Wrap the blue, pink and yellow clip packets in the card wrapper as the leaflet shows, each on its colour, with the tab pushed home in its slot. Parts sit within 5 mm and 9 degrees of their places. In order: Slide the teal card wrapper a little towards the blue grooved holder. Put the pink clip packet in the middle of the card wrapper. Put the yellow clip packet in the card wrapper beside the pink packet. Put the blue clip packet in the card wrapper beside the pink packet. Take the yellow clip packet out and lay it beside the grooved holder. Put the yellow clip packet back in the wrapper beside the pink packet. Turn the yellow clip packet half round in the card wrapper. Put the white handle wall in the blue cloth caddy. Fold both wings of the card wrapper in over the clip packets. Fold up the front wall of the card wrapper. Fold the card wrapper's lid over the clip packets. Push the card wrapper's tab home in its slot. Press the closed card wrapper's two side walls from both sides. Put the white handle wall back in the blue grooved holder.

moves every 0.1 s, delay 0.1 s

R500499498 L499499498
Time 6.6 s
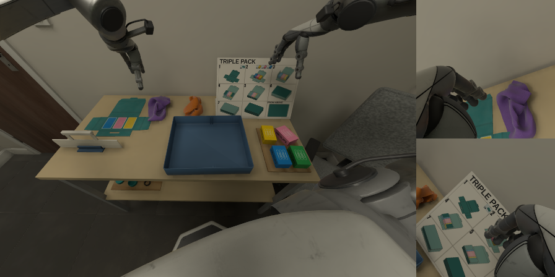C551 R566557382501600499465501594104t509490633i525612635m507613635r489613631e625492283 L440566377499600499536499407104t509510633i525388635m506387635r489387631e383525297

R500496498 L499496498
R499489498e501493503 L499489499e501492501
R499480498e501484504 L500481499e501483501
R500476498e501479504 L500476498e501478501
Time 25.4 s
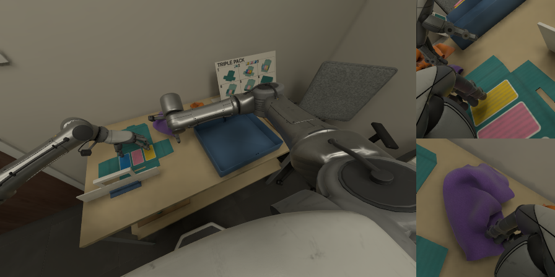C551 R460635375505598480479521596104t509490633i525612635m506615636r489613631e554572358 L409639346502600502410502455103t509507633i525388635m506388636r489387631e358584255

R520457502506492502500 L474466485501501492500
R530456505508489503500 L468466482501500489500t500502500
R541464509507489502500e550475497 L464470478501500488500
R548477511504491501500e554479492 L463475477501501488500
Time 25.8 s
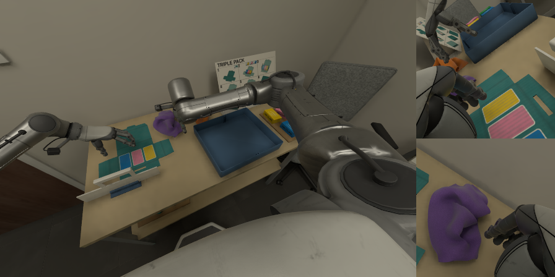C551 R471618378504599491466510593104t509490633i525612635m506613635r489613631e569562359 L397626339515599504411516456104t509510633i525388635m506388636r489387631e353578245

R543488511501494501500e547486490 L469483479500501490500
R535496510500496501500 L476489482500501492500
R530500508500497500500 L479492485500500494500
R529500507500497500500 L479492486500500494500
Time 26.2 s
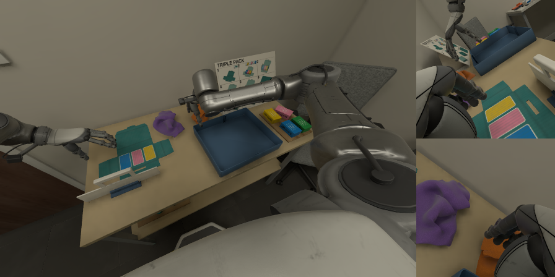C551 R488615383503600493458508591104t509490633i525612635m506613635r489613631e587558355 L385620331528596505414528457104t509510633i525388635m506388636r489387631e350576236

R529500507500498500500 L480492485500501494500
R530500507500498500500 L481493485500501494500
R530499507500498500500 L480493485500500494500
R530500508500497500500 L480493485500500494500
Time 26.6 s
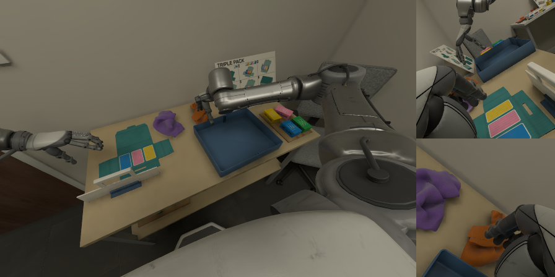C551 R499615386503600493456508589104t509490633i525612635m506613635r489613631e598556349 L377618326536593506416535458104t509510633i525388635m506388636r489387631e349575231

R529500508501497500500 L480493485500500494500
R529500507501498500500e523490486 L481493485500501495500
R529499507500498501500e521489486 L481493485501501495500e499497497
R529499508500497501500e520490486 L481494485500500495500e499495498
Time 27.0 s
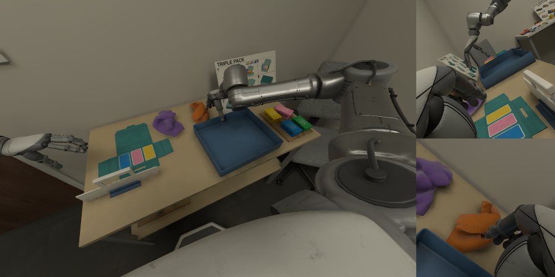C551 R511614390503600494452507588104t509490633i525612635m506613635r489613631e609550343 L369613320544590507419543459104t509510633i525388635m506388636r489387631e349574228

R529498508 L484494488500500495500e500496500
R530502507500498500500 L489498490500501496500
R529500508500497500500 L490495493500500497500
R529500507501497500500 L492496493500500498500
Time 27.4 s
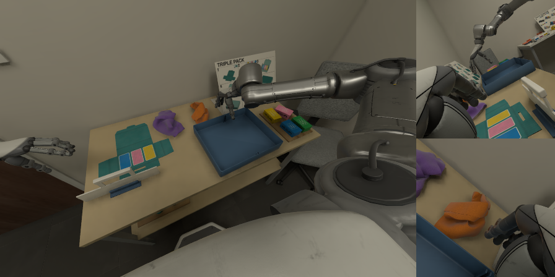C551 R523615393503600494448506585104t509490633i525612635m506613635r489613631e617547337 L363612316549587507422548459104t509510633i525388635m506388636r489387631e348573227

R529500507501498500500 L496497495
R530499507500498500500 L499499497
R530499508500498500500
R529500507501497501500
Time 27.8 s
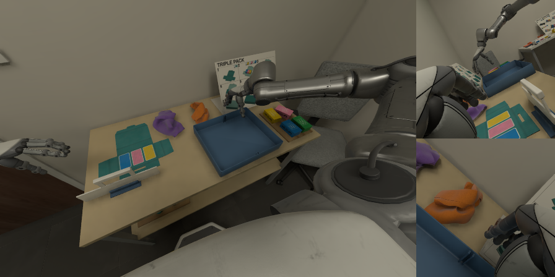C551 R535615397503600495445506584104t509490633i525612635m506613635r489613631e623543330 L362612314550586507423549459104t509510633i525388635m506388636r489387631e348573226

R529500507501497501500
R529500507500498500500
R528500507500498500500
R529500507500497500500
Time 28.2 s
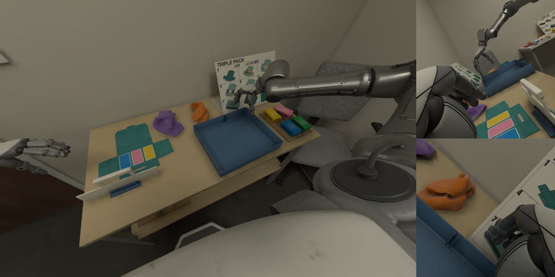C551 R547615400502600496442505581104t509490633i525612635m506613635r489613631e627539325 L362612314550586507423548459104t509510633i525388635m506388636r489387631e348573226

R529500507501497500500
R529499507501498500500
R528500506500498500500
R529499507500498500500
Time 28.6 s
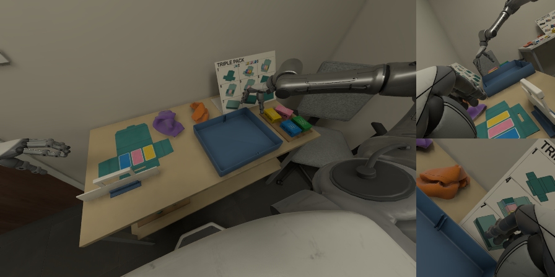C551 R560615404502600496438504579104t509490633i525612635m506613635r489613631e630536320 L362612314550586507423548459104t509510633i525388635m506388636r489387631e348573226

R528499507501498500500
R528499507501497500500
R529499507500497500500e501494497
R529499507500498500500e500495499
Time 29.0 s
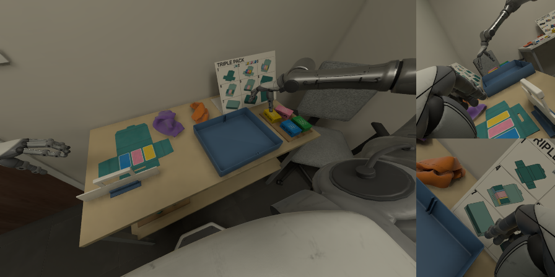C551 R572616407502600497435503576104t509490633i525612635m506613635r489613631e631533317 L362612314550586507422548459104t509510633i525388635m506388636r489387631e348574226

R529499508501498500500
R529499507501497500500
R529499507500497500500
R528499506500498500500
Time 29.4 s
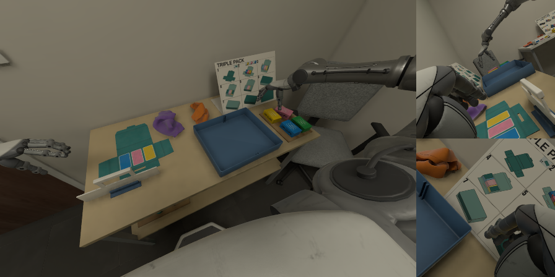C551 R583616410502600498433503574104t509490633i525612635m506613635r489613631e632533316 L362612314550586507422548459104t509510633i525388635m506388636r489387631e348574226

R528499507500498500500
R529499506500497500500 L500499499
R528500507
R530500508501498500500
